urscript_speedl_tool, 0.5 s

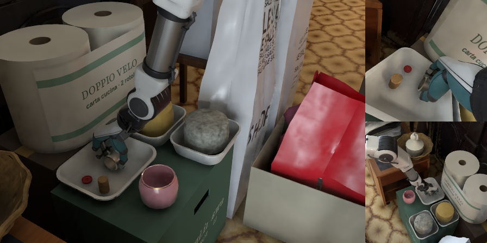R -177 589 663, 0 100 -1, -87 0 50, 38, tips 15 19 124, 21 72 125, 4 72 125, -12 66 122. Camera 1001, 0 58 82, 100 0 0

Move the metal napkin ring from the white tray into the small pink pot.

speedl(in_tool([0.008, -0.034, -0.154, 0.00, 0.00, 0.00]), a=5)
rq_move(194)
set_thumb([0.000, 0.000, 0.000])
set_index([-0.002, -0.005, -0.002])
set_middle([0.000, -0.005, -0.001])
set_ring([0.000, -0.002, 0.000])
